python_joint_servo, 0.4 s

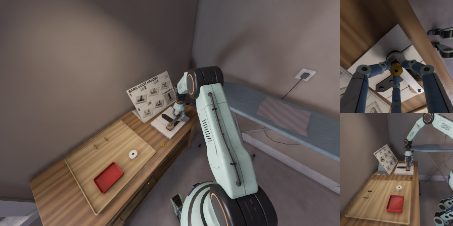R joints 13 49 81 1 43 -150, 553 -138 82, -1 -1 -100, -72 69 0, 28, tips 0 -22 146, 20 11 147, -19 11 147. Torso joints 282. Base. Camera 43 177 790, 60 -27 -75, -42 -91 0
arm.servo_j([0.228, 0.860, 1.417, 0.025, 0.744, -2.624])
arm.gripper.move(0.028)
arm.move_thumb(0.000, -0.022, 0.146)
arm.move_index(0.020, 0.011, 0.147)
arm.move_middle(-0.019, 0.011, 0.147)
torso.move(0.282)
base.move(0.000, 0.000, 0.000)

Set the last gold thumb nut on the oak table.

arm.servo_j([0.228, 0.861, 1.416, 0.025, 0.745, -2.624])
arm.gripper.move(0.036)
arm.move_thumb(0.000, -0.026, 0.146)
arm.move_index(0.023, 0.013, 0.147)
arm.move_middle(-0.023, 0.013, 0.146)
